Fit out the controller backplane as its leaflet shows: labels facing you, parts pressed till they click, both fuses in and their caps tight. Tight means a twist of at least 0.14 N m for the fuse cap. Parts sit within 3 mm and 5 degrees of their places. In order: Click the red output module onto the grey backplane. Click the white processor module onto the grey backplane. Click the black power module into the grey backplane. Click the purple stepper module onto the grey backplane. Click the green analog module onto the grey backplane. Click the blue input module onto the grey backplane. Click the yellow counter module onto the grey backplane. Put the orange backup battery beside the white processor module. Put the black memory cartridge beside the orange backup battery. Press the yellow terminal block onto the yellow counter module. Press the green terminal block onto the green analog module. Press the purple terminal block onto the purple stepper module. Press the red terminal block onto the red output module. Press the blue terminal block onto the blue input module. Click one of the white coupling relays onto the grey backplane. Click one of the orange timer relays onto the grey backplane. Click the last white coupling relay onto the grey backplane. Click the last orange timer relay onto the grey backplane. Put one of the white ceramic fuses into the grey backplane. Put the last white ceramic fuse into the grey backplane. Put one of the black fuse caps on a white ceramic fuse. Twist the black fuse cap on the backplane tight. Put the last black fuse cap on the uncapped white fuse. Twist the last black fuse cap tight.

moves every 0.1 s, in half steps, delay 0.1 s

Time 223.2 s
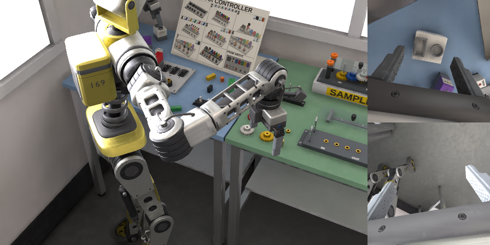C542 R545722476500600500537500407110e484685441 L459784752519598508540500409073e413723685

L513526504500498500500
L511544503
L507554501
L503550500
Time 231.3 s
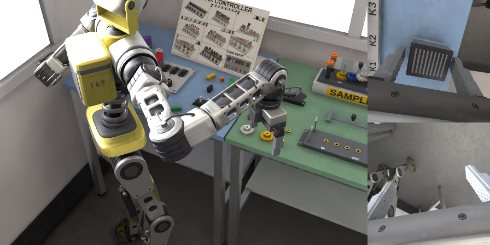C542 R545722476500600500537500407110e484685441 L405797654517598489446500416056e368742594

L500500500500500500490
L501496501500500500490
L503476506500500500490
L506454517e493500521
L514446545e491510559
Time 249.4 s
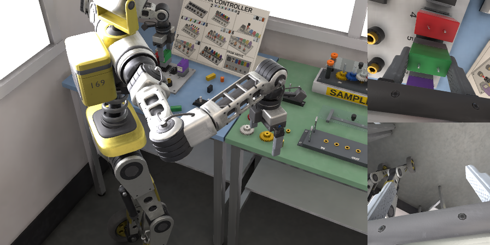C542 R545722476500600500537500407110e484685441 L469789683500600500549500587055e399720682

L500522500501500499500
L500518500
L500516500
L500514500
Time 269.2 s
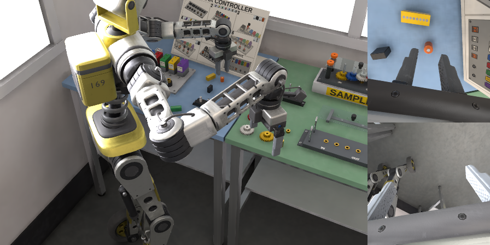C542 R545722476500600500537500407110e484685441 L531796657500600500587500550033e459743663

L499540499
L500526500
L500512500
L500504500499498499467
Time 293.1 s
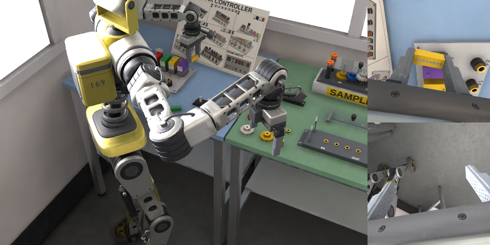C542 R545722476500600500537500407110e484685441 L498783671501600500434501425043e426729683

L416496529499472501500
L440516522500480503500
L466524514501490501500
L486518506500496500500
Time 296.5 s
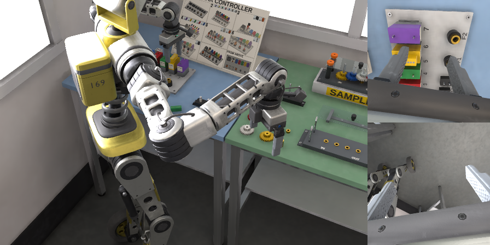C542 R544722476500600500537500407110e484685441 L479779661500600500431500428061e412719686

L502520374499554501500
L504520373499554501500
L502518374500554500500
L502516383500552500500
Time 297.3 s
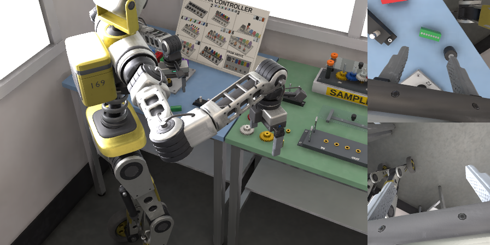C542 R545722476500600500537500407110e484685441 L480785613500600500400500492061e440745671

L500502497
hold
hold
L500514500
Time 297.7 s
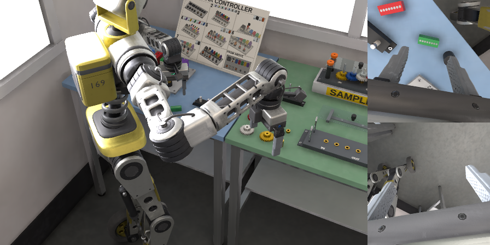C542 R544722476500600500537500407110e484685441 L480786611501600500400501495061e442745671

L500530500
L499546501500500503500
L500556503
L501562501
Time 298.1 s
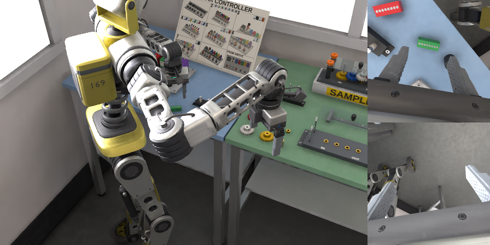C542 R544722476500600500537500407110e484685441 L480791611500600500400500495061e440746670

L500560500
L500548500
L499534501
L500516500
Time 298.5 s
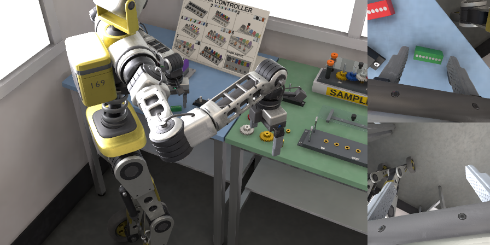C542 R545722476500600500537500407110e484685441 L480804611499600500400499495061e437748669

L500504500500500500460
L500500500499500499460
L500500500500500500460
L500500500500500500490
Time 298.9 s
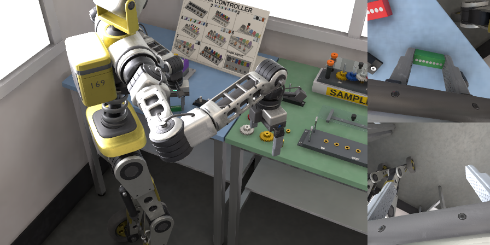C542 R545722476500600500537500407110e484685441 L480806611499600500400499495044e437749669

L500496500500500500490
L500478506500498500490
L499456513500494500500
L496442538500484500500
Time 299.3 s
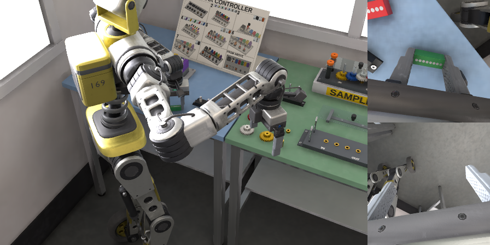C542 R545722476500600500537500407110e484685441 L480804612499600500400499494043e437748669

L491440565500474500500
L487446592500464500500
L484454606500458500500
L482458613500454500500
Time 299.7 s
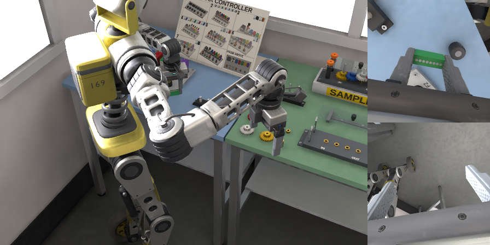C542 R545722476500600500537500407110e484685441 L478792624500600500403500476043e430739678

L482458616501454501500
L484460617501454501500
L484462617500454500500
L484466617500452500500
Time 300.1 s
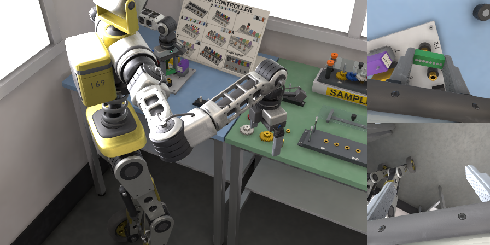C542 R545722476500600500537500407110e484685441 L474783649499600500416499445043e414719686

L484472617500452500500
L484492609501456499500
L487512595501462499500
L490528564501474501500
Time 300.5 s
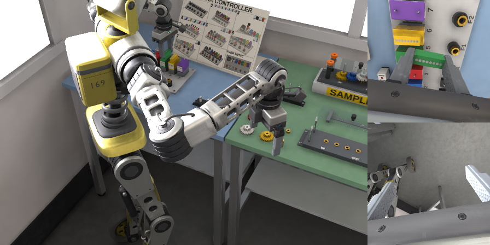C542 R545722476500600500537500407110e484685441 L471778673500600500440500420043e403703687

L494532537501486501500
L497522514
hold
hold
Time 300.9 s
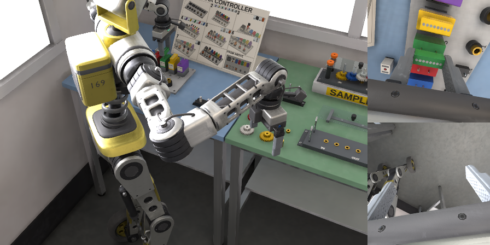C542 R545722476500600500537500407110e484685441 L469783683500600500451500413043e402702687

hold
L500510500499500499500
L500518500
L500520500
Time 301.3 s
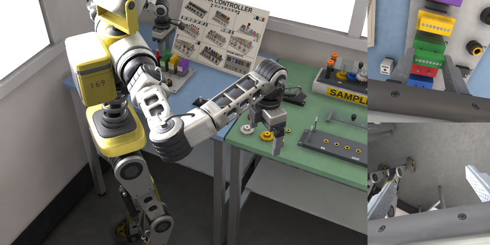C542 R545722476500600500537500407110e484685441 L469784683500600500450500413043e402702687

L501516501
L500516500
L500516500
L501516499
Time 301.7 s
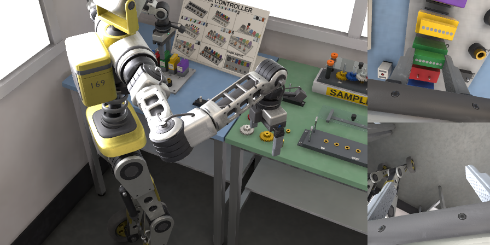C542 R545722476500600500537500407110e484685441 L469788683500600500450500413043e403704687

L501516499
hold
hold
L500510500
L500504500
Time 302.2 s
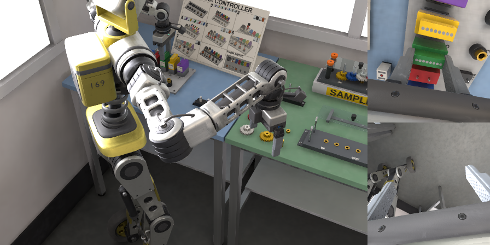C542 R544722475500600500537500407110e484685441 L469788683500600500450500413043e403705687

L501502499
hold
hold
L501502499501500499515
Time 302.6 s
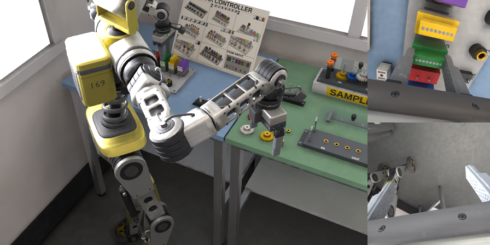C542 R544722476500600500537500407110e484685441 L469788683500600500450500413043e403705687

L501502499500500500510
hold
hold
L497488503
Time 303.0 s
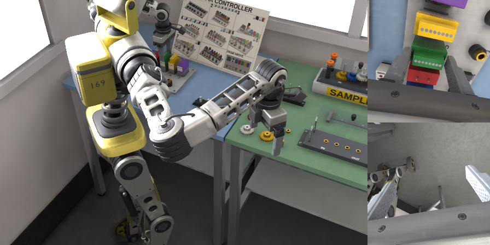C542 R545722476500600500537500407110e484685441 L470789682500600499450499413053e403705687

L496468504
L484454513
L466456522
L442466538499502499508
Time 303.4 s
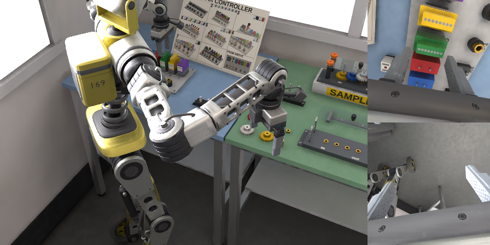C542 R545722476500600500537500407110e484685441 L467782684500600500450500413053e401701686

L419480552
L406488562500502500500e462414470
L401492564500504500500e466432469
L401498564
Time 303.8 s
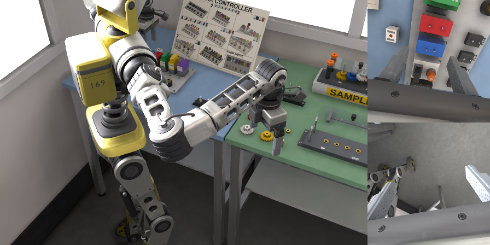C542 R545722476500600500537500407110e484685441 L450778695500600499449500414061e394683682

L401506564501502501500
L402516563501502501500
L402524563500504500500
L405528560
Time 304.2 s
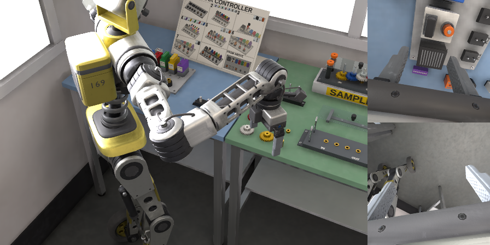C542 R545722476500600500537500407110e484685441 L429780709500600499448500415061e389674677

L412528556
L430524546501502501500
L450516532501504501500
L470508518
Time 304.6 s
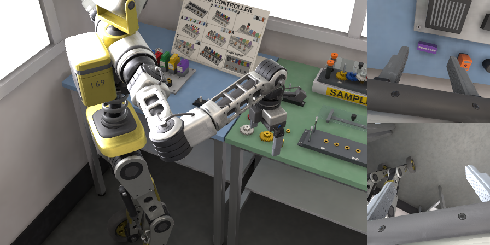C542 R544722476500600500537500407110e484685441 L412785720500600500446500416061e387678677

L487504507
hold
hold
hold
L500512500
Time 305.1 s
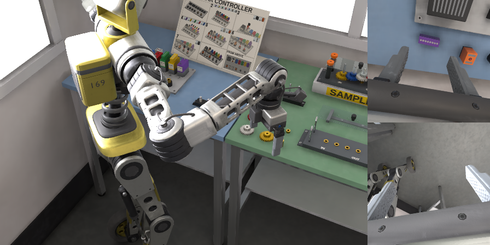C542 R545722476500600500537500407110e484685441 L409786721500600500445500416061e386679677

L500528500
L500546500
L500558500
L499562499
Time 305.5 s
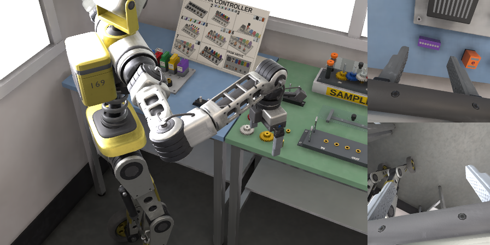C542 R545722476500600500537500407110e484685441 L409791721500600500445500416061e388682679

L499560499
L500548500
L500532500
L500516500
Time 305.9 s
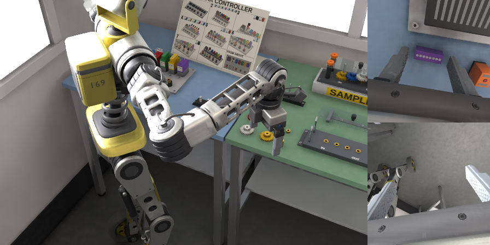C542 R545722476500600500537500407110e484685441 L409804721500600500445500416061e392690682

L500504500501500501460
L500500500501500501460
L500500500500500500460
L500500500500500500490
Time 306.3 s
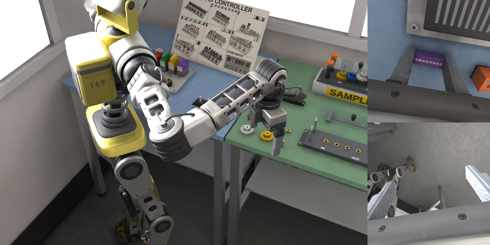C542 R545722476500600500537500407110e484685441 L409806721499600500445500416043e393692683

L500496500500500500490
L503476497500500500490
L507452496
L518424487
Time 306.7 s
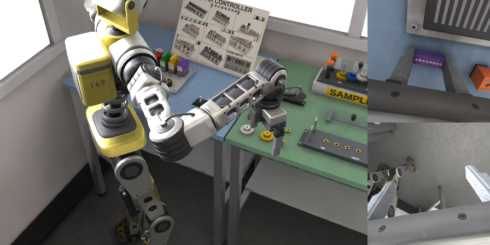C542 R545722476500600500537500407110e484685441 L409804721500600500445500416043e392690682

L535406479
L551406469500498500500
L562416461
L578434451499498499500
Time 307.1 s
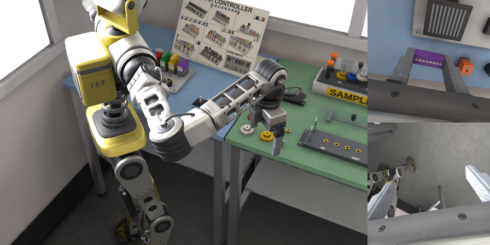C542 R544722476500600500537500407110e484685441 L416786717499600501446500416043e387678677

L594452441499498499500
L602472436
L605486433497498500500
L606498431
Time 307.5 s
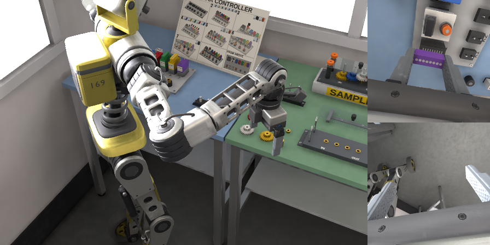C542 R544722476500600500537500407110e484685441 L435775705500600501447501415043e388673676

L608504433500496500500
L608508433
L608510433
L608510433499498499500
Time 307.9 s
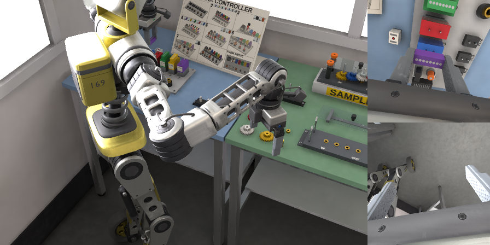C542 R545722476500600500537500407110e484685441 L458775691499600500448500414043e395686683

L606510434499496499500
L598516440
L585524447
L560530461
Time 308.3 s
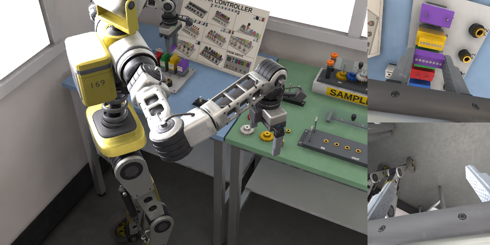C542 R545722476500600500537500407110e484685441 L480777677500600500450500413043e409712687

L534532478
L513522490
hold
hold
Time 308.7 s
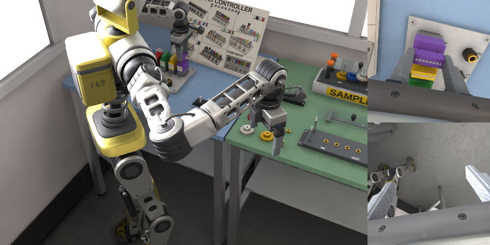C542 R545722476500600500537500407110e484685441 L489783672500600500450500413043e418723685

hold
L499508501500498500500
L497516503
L499518501
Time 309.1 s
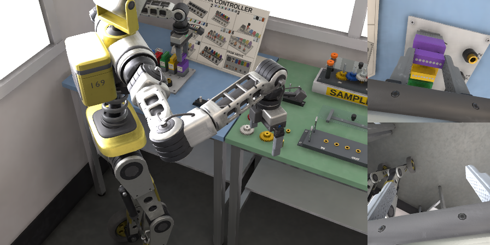C542 R545722476500600500537500407110e484685441 L488784672500600500451500413043e418723685

L500516500501500499500
L500514500
L500514500
L500516500
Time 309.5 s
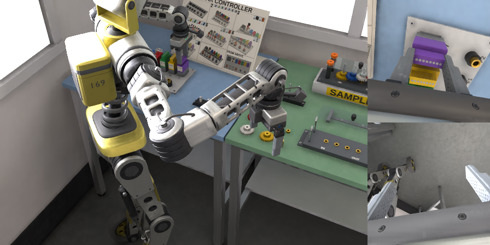C542 R545722476500600500537500407110e484685441 L488788672500600500451501413043e418724685

L500516500
L499516501
hold
L499510501
L499504501
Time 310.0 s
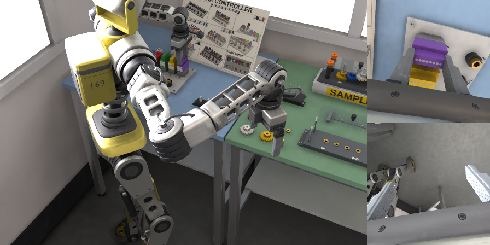C542 R544722475500600500537500407110e484685441 L488788672500600500451500413043e418724685

L499502501
hold
hold
L499502501500500500514
L499502501500500500510
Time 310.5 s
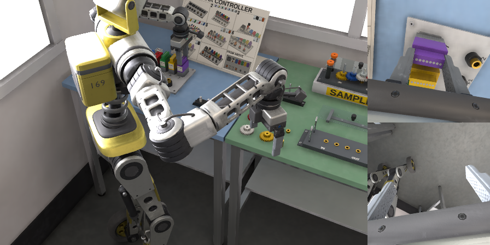C542 R545722475500600500537500407110e484685441 L488788672500600500451500413043e418724685

hold
hold
L500488497
L503468494
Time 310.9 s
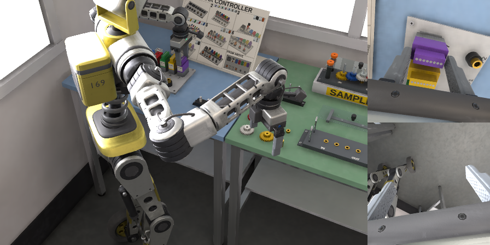C542 R545722476500600500537500407110e484685441 L488788672500600500451500413053e418724685

L506454480500504500500e508486506
L507454459500510500500
L512468432500516500508
L516490405500522500500
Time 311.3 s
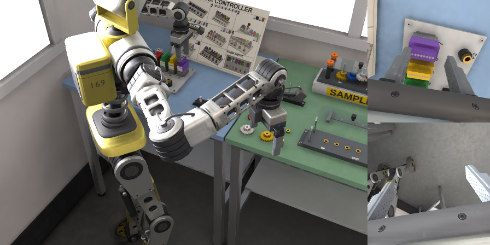C542 R545722476500600500537500407110e484685441 L489780667501600500448501415053e419722686

L520504390500526500500
L520512384499528501500
L519514383499528501500
L519516383500528500500
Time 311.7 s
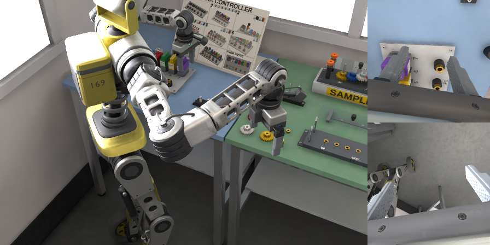C542 R545722476500600500537500407110e484685441 L493780646500600500433500425061e431731682

L520516384500528500500
L521516384500528500500
L519514388500526500500e582518450
L516512397500526500500e578506451
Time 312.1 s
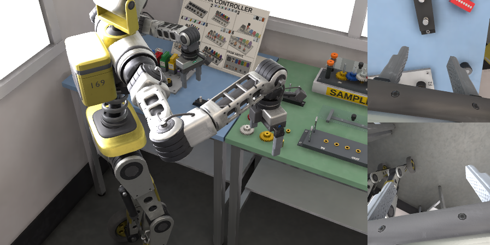C542 R545722476500600500537500407110e484685441 L497783621500600500419500441061e447742671

L513510417499520501500e561510454
L509508438499514501500e541508465
L504504465499508499500e527496482
L503502486499504499500
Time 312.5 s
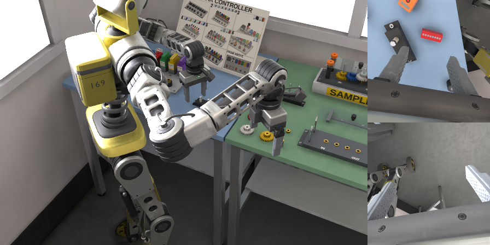C542 R545722476500600500537500407110e484685441 L500785603499600500411500453061e461744661

hold
hold
hold
L500514500
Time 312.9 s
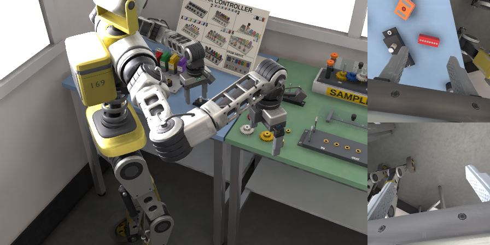C542 R545722476500600500537500407110e484685441 L501786601500600500411500455061e463743661

L500530500
L499546501
L500556500
L500562500
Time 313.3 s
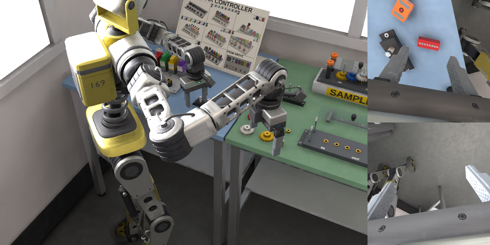C542 R545722476500600500537500407110e484685441 L501791601500600500411500455061e461745660

L500560500
L500548500
L500534500
L500516500
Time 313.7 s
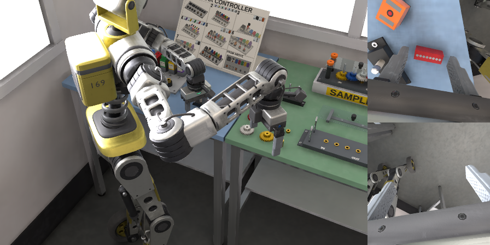C542 R545722476500600500537500407110e484685441 L501804601500600500411500455061e458748659

L500504500500500500460
L500500500500500500460
L500500500500500500460
L500500500500500500490
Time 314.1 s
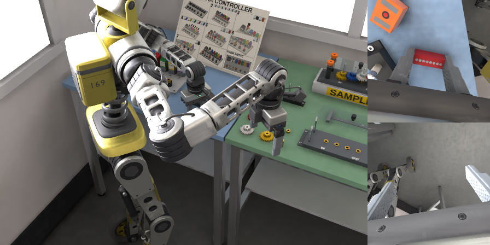C542 R545722476500600500537500407110e484685441 L501806601500600500411500455044e458749659

L500496500500500500490
L499478504500500500490
L497456511500498500500
L486438531500494500500
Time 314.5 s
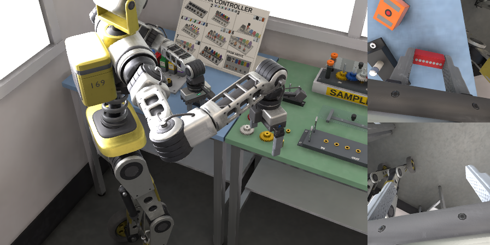C542 R545722476500600500537500407110e484685441 L501803601500600500411500455043e458748659

L476430555500490500500
L463438579501486501500
L456454594501482501500
L453468603499480501500
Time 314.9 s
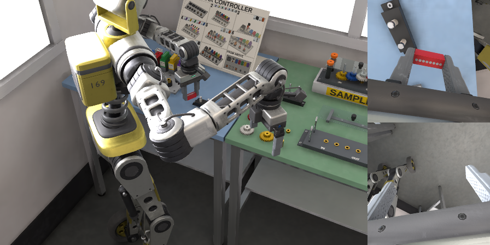C542 R545722476500600500537500407110e484685441 L495789614500600500415500448043e452742669

L450476606499478501500
L448478607501478501500
L450476609501480501500
L450476609500480500500
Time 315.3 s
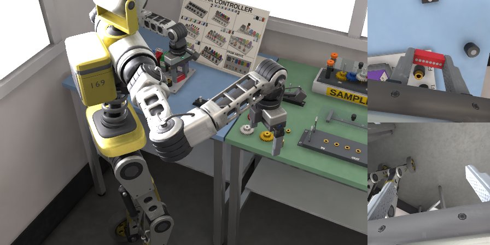C542 R545722476500600500537500407110e484685441 L484784637500600500424500435043e431730682

L450476609500478500500
L450478609500478500500
L450478609500480500500
L450484611501480501500
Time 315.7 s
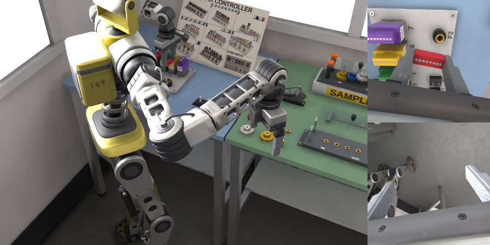C542 R545722476500600500537500407110e484685441 L473779660500600500435500424043e410711687

L450492609501478501500
L454506599500480500500
L460518585501484499500
L473528558501490499500
